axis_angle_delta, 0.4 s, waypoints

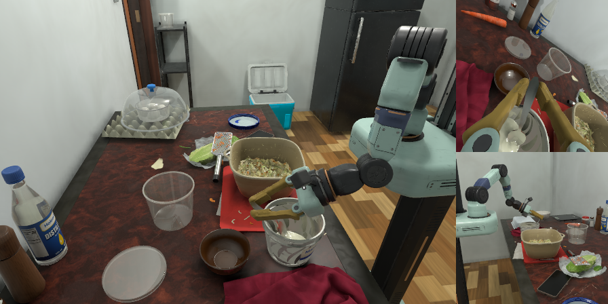R 435 160 890, 85 -20 -49, -4 -95 32, 13. Camera 534 583 1281, -8 -85 -51, -100 10 -1

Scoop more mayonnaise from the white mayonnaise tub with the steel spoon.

position: -0.4 -0.1 -1.2; rotation: 0.25 0.83 -0.50 9.2; gripper: 0.0
